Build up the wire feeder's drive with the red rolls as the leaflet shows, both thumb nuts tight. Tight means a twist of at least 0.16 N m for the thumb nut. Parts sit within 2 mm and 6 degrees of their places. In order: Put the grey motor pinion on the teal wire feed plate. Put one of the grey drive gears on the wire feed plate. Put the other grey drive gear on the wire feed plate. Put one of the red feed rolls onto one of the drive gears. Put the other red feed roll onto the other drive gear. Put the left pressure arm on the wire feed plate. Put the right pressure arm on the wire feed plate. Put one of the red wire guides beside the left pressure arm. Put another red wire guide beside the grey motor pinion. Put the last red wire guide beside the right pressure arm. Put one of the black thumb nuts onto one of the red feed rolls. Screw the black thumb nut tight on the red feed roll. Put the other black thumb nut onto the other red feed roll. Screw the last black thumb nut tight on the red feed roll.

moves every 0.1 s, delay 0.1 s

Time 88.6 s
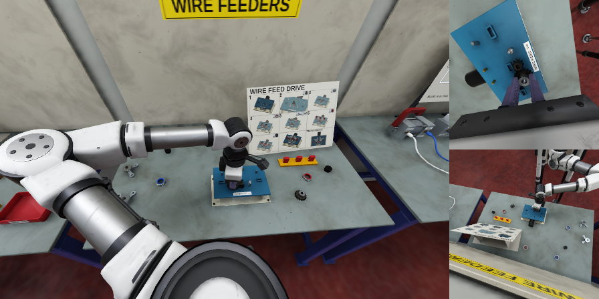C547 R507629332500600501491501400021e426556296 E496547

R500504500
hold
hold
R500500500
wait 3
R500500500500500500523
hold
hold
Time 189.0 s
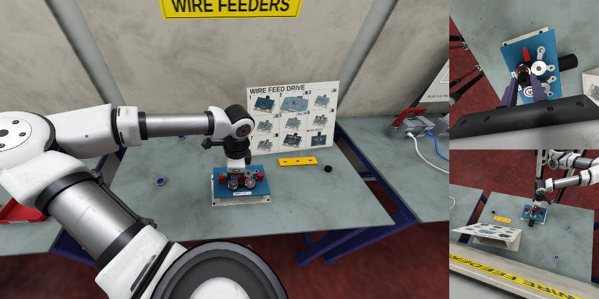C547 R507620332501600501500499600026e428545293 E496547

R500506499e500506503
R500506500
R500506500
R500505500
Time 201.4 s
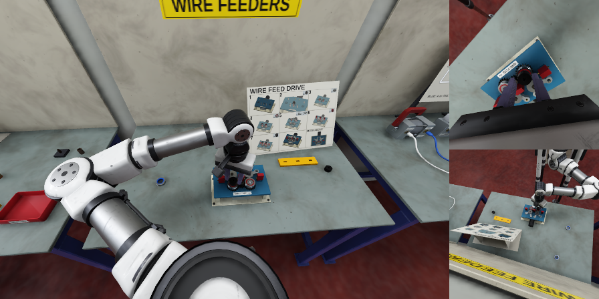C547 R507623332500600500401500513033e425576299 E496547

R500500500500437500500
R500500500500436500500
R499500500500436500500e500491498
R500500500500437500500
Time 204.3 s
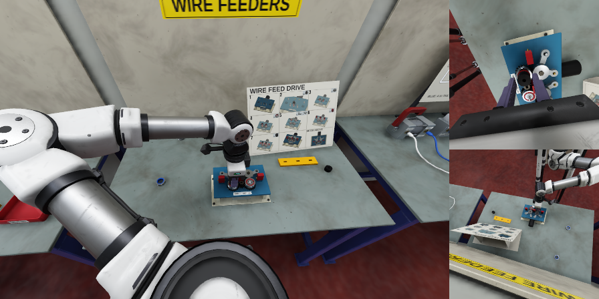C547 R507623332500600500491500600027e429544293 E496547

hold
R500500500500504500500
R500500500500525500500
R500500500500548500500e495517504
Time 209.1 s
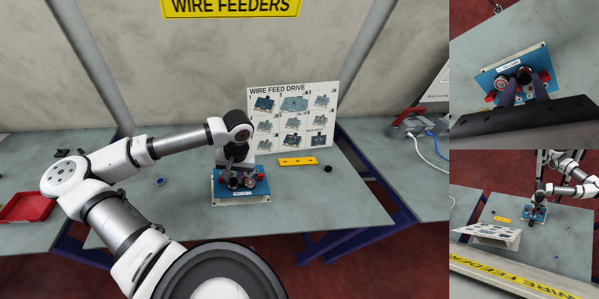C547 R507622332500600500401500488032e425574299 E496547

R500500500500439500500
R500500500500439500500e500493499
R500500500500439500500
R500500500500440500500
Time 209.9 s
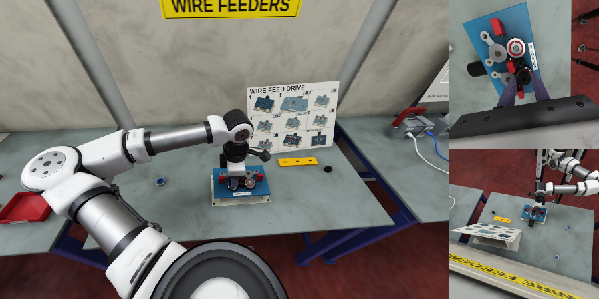C547 R507623332500600500527500404032e424566297 E496547

R500502500500439500500
R500503500500439500500
R500503499500439501500
R500503499500439501500
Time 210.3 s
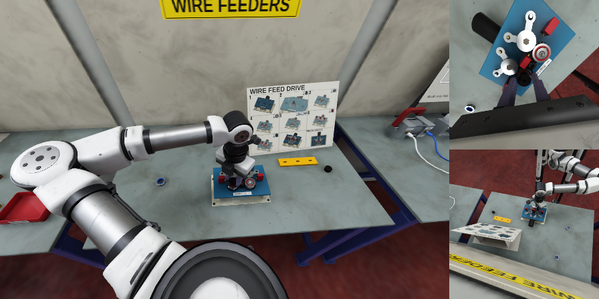C547 R507624332500600500591500458032e425561296 E496547

R500503500500441500500e501490498
R500502501500459500500
R499501500500482500500
R500500500
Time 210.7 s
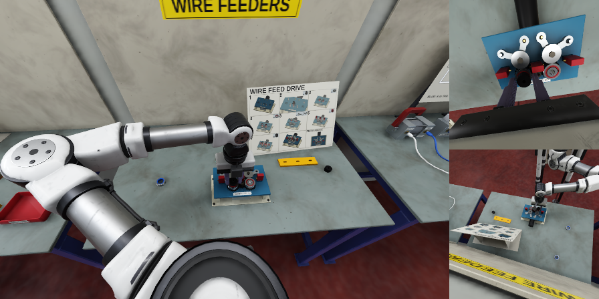C547 R507625332500600500599500515032e425558296 E496547

hold
R500500500500500500485
R500500500
hold
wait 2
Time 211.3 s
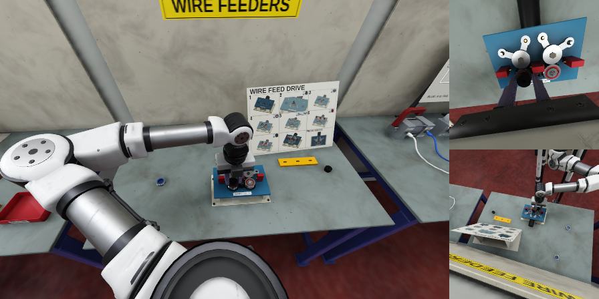C547 R507625332500600500599500515027e425558296 E496547

hold
R500500500500501500500
R500500500500518500500
R500500500500539500500
R500500500500552500500
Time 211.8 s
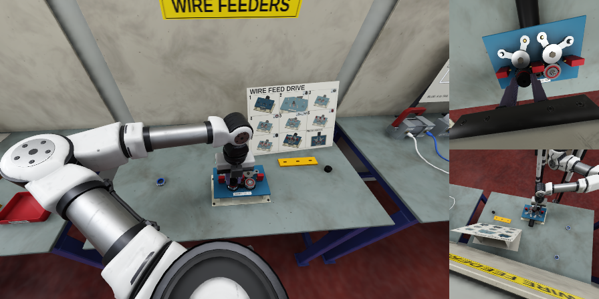C547 R507625332500600500600500499027e425560296 E496547

R500500500500555499500
R501500500500555499500
R501500500500555500500e499515503
R501500500500556499500
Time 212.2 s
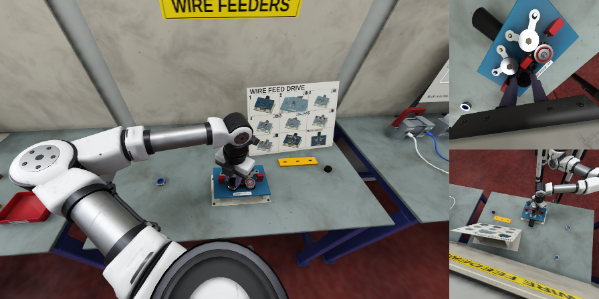C547 R507625332500600500571500429027e425564297 E496547

R501500500500556499500
R501499500500556499500
R501499500500554500500
R501499500500538500500
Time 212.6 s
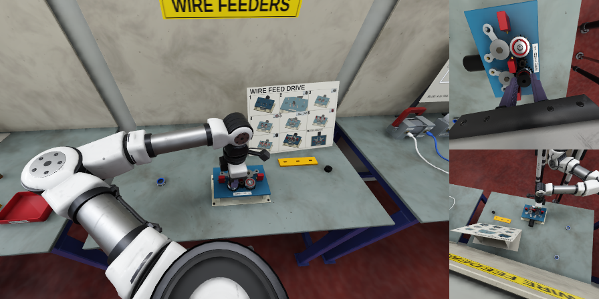C547 R507625332500600500499500400027e424569297 E496547

R501499500500517499500
hold
hold
R501499500500500500510
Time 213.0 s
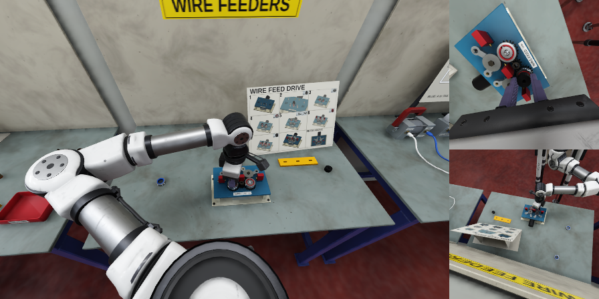C547 R507625332500600500475500403027e424569297 E496547

R501499500500500500505
hold
hold
R500500500
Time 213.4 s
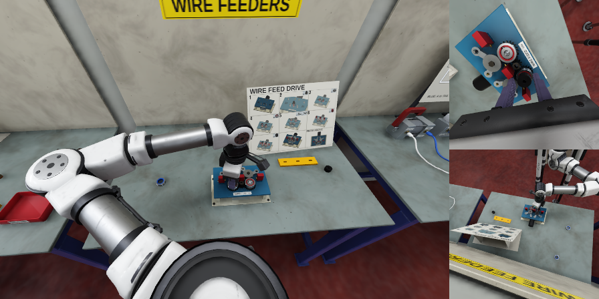C547 R507625332500600501475501403037e424569298 E496547

hold
R500500500500498500500
R500500500500482500500
R500500500500461500500
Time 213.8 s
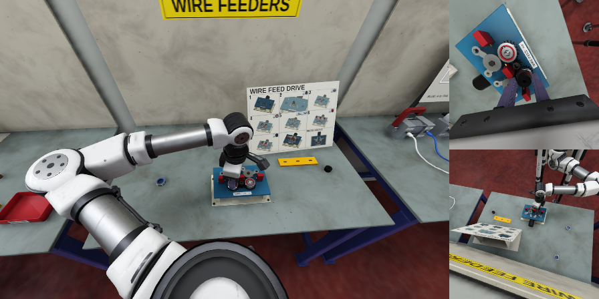C547 R507625332500600501484501401032e424569298 E496547

R500500500500448500500
R500500500500445500500
R500500500500444500500e499492498
R500500500500444500500
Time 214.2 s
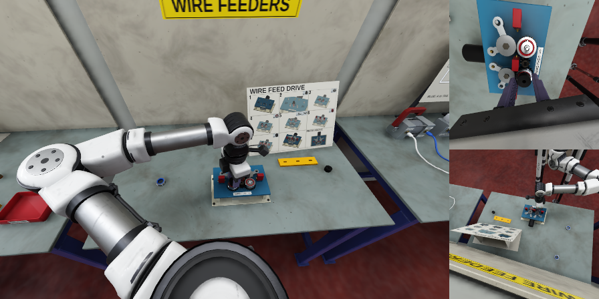C547 R507625332500600500556500417032e424565297 E496547

R500500499500445500500
R500500500500445500500
R500500500500445500500
R499500500500446500500e501491498
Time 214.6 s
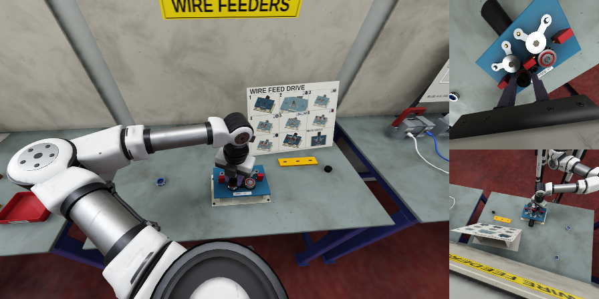C547 R507625332500600500598500481032e425560296 E496547

R500500500500462500500
R500500500500483500500
hold
hold
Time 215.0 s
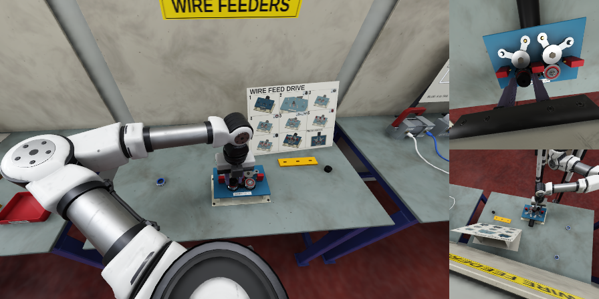C547 R507625332500600500599500515032e425559296 E496547

R500500500500500500485
hold
hold
hold
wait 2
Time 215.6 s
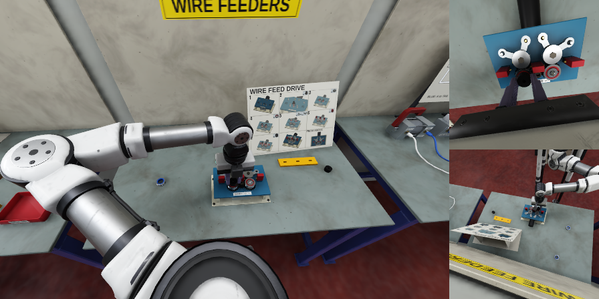C547 R507625332500600500599500515026e425559296 E496547

R500500500500502500500
R500500500500518500500
R500500500500539500500
R500500500500552500500
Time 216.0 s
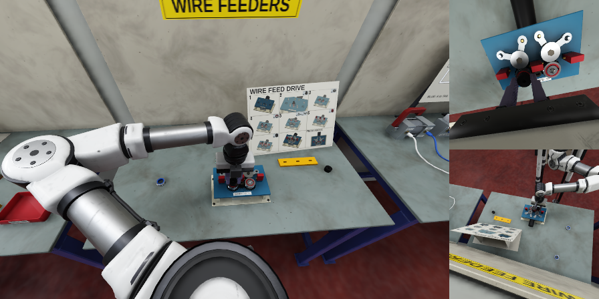C547 R507625332500600500599500489026e425560296 E496547

R501500500500555499500
R501500500500555499500
R501500500500555500500
R501500500500556500500e498515502
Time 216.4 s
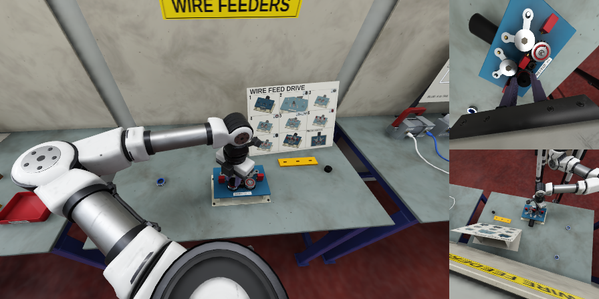C547 R507625332500600500563500423026e425564297 E496547

R501499500500556499500
R501499500500556499500
R501499500500554499500
R501499500500538500500
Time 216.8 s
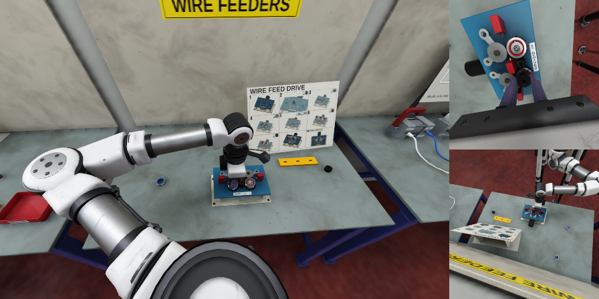C547 R507625332500600501490501401026e424569297 E496547

R501499500500517500500
hold
hold
R501499500499499500510
R501499500499499500506
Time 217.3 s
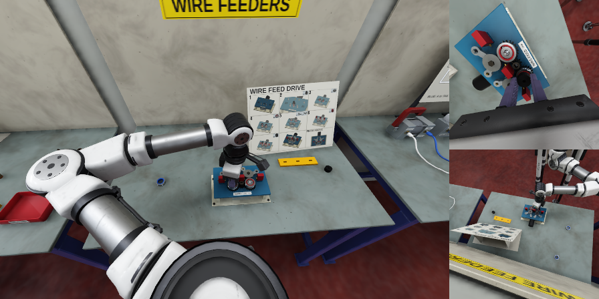C547 R507625332500600501475500403026e424570298 E496547

hold
hold
R500500500500500500500
hold
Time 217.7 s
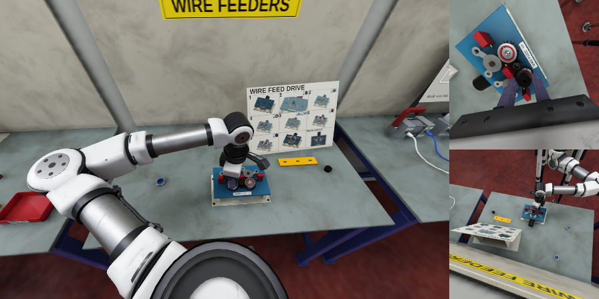C547 R507625332500600500475500403032e424569298 E496547

R500500499500498500500
R499500499500482500500
R499500500500461500500
R499500500500448500500
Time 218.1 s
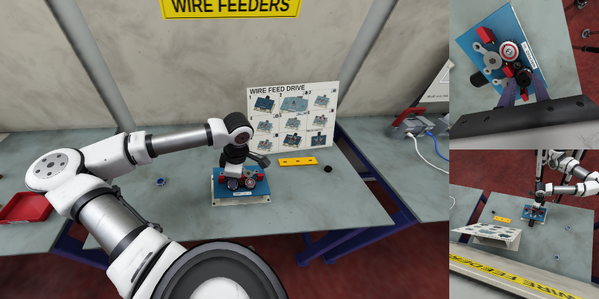C547 R507625331500600500501500400032e424568297 E496547

R500500500500445500500
R500500500500445500500e501493499
R500500500500444500500
R500501500500444500500
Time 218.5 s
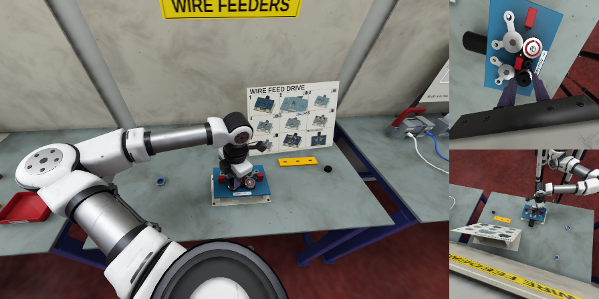C547 R507625332500600500571500430032e424564297 E496547

R500500500500445500500
R500500500500445500500
R500500500500446501500e501490499
R500500500500462501500
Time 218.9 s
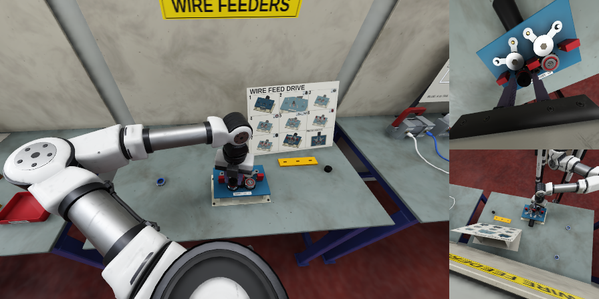C547 R507625332500600500600500500032e425559296 E496547

R500500500500483500500
hold
hold
R500500500500500500485
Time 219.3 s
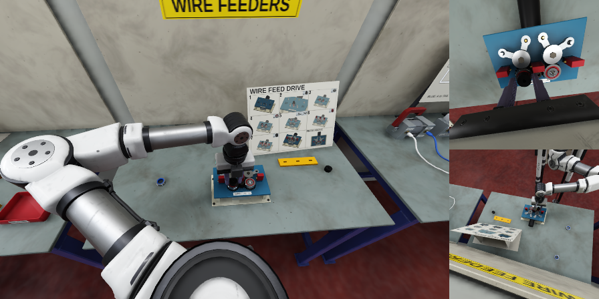C547 R507625332500600500599500515032e425559296 E496547

hold
hold
hold
R500500500500502500500
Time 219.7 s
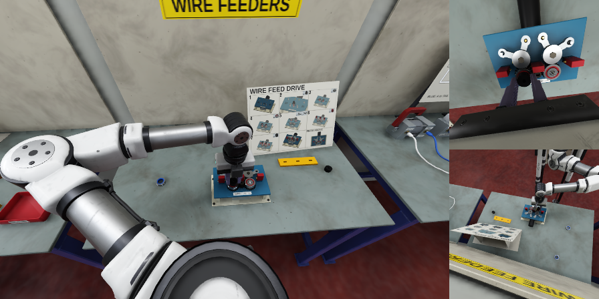C547 R507625331500600500599500516026e425559296 E496547

R500500500500518500500
R500500500500539500500
R500500500500552500500
R500500500500555500500
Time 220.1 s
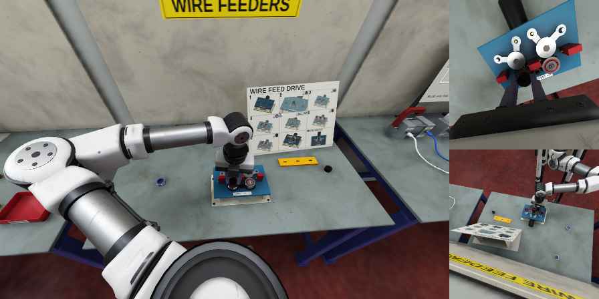C547 R507625331500600500596500471026e425561296 E496547

R500500500500555499500
R500500500500556499500
R500500500500556499500
R501500500500555500500
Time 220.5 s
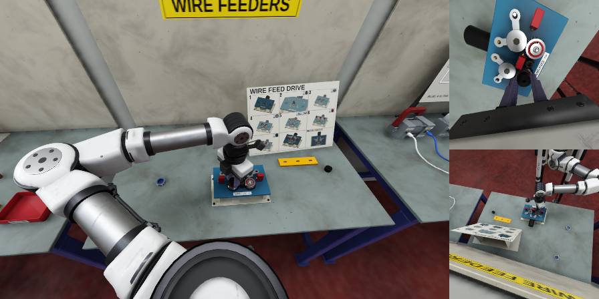C547 R507625332500600500546500411026e424565297 E496547

R501499500500543500500
R501499500500530499500e500509501
R501499500500521499500
R501499500500519499500
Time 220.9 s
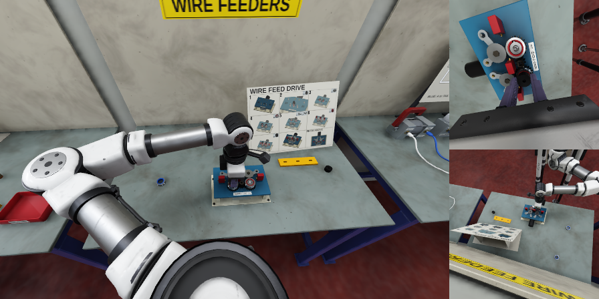C547 R507625332500600500499500400026e424569297 E496547

R501499500500518500500
R501499500500518500500
R501499499500512499500
R501499499500505499500
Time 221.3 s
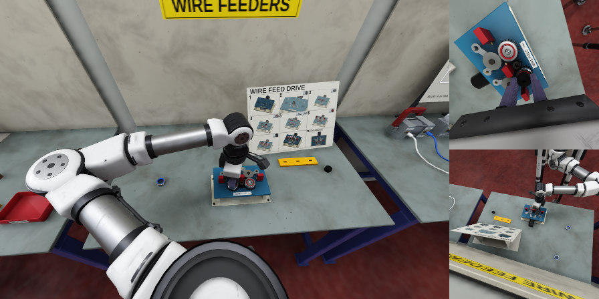C547 R507625332500600500476500403026e424570297 E496547

hold
hold
R500500500500500500500
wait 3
R500500500500500500510
R500500500500500500506
hold
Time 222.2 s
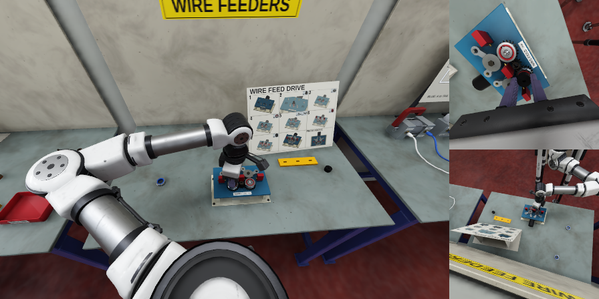C547 R507625332500600500475500403026e424570297 E496547

hold
hold
hold
hold
hold
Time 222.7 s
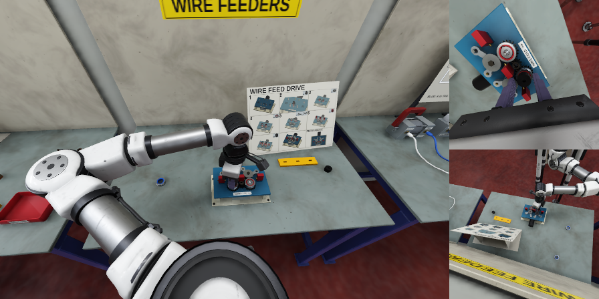C547 R507625332500600500475500403036e424570297 E496547

hold
hold
R500500500500495500500
R500500499500475500500
